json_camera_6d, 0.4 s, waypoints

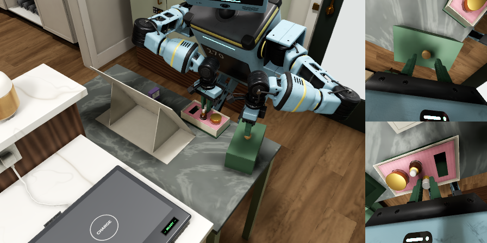R 103 -62 1429, 0 71 70, -73 -48 49, 18. L 250 25 1232, 0 71 70, 39 -65 66, 47. Base. Camera 1022, 0 -71 -70
{"right": {"position": [0.103, -0.062, 1.429], "rotation": [-0.683, 0.511, -0.522, -0.730, -0.479, 0.487], "gripper": 0.018}, "left": {"position": [0.250, 0.025, 1.232], "rotation": [-0.922, -0.270, 0.276, 0.386, -0.646, 0.658], "gripper": 0.047}, "base": [0.000, 0.000, 0.000]}

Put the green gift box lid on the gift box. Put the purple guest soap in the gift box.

{"right": {"position": [0.103, -0.063, 1.428], "rotation": [-0.683, 0.511, -0.522, -0.731, -0.479, 0.486], "gripper": 0.030}, "left": {"position": [0.250, 0.024, 1.232], "rotation": [-0.924, -0.277, 0.263, 0.382, -0.650, 0.658], "gripper": 0.047}, "base": [0.000, 0.000, 0.000]}
